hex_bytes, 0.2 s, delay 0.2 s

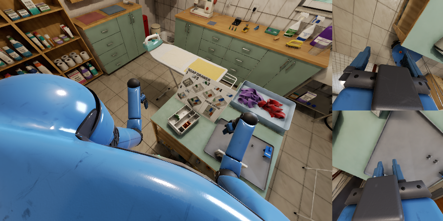R 423 735 268, -1 100 5, 100 1 9, 28. L -198 724 490, 0 100 0, 89 0 -45, 94. Base. Camera 861, 0 86 52, 100 0 0

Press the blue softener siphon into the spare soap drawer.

7639EE7F17FA81F928B3E800800800800800800000800800800
